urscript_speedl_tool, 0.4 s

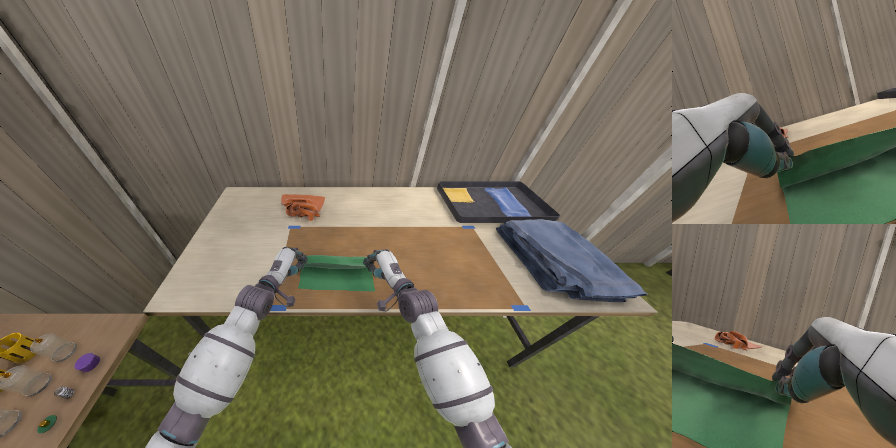R 127 685 532, -39 72 57, 0 -62 79, 0, tips 21 53 153, 33 64 155, 6 63 154. L -130 685 544, 39 72 57, 1 62 -79, 0, tips 21 -54 153, 30 -66 156, 6 -63 155. Base. Head 0 42. Camera 1552, 0 67 74, 100 0 0

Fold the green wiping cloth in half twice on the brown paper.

speedl(in_tool([-0.003, -0.083, 0.005, 0.05, 0.00, 0.02]), a=5) # right
rq_move(255) # right
set_thumb([0.000, 0.000, 0.000]) # right
set_index([0.000, 0.000, 0.000]) # right
set_middle([0.000, 0.000, 0.000]) # right
speedl(in_tool([-0.001, 0.081, 0.005, -0.05, 0.00, -0.02]), a=5) # left
rq_move(255) # left
set_thumb([0.000, 0.000, 0.000]) # left
set_index([0.000, 0.000, 0.000]) # left
set_middle([0.000, 0.000, 0.000]) # left
set_base([0.000, 0.000, 0.000])
set_head([0.00, 0.00])
